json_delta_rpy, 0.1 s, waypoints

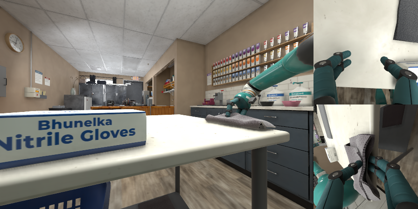R 510 -503 873, 0 76 -65, 1 -65 -76, 10, tips 0 -16 146, 12 11 148, -12 10 148. L 499 291 971, 29 0 -96, 1 -100 0, 70, tips 0 44 146, 12 -42 147, -12 -43 147. Head -20 0. Camera 174 -30 928, 94 -33 0, -33 -94 0

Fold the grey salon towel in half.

{"right": {"position": {"x": 0.0, "y": 0.0, "z": -2.0}, "rotation": {"roll": -0.7, "pitch": -0.1, "yaw": 0.0}, "grip": 0.44, "thumb": {"thumb_x": 0.0, "thumb_y": -21.9, "thumb_z": -1.7}, "index": {"index_x": 0.0, "index_y": 26.2, "index_z": -1.6}, "middle": {"middle_x": 0.0, "middle_y": 26.6, "middle_z": -1.6}}, "left": {"position": {"x": 0.1, "y": 0.0, "z": 0.0}, "rotation": {"roll": -0.1, "pitch": 0.2, "yaw": 0.0}, "thumb": {"thumb_x": 0.0, "thumb_y": 0.3, "thumb_z": 0.0}, "index": {"index_x": 0.0, "index_y": -0.3, "index_z": 0.0}, "middle": {"middle_x": 0.0, "middle_y": 0.4, "middle_z": 0.0}}}
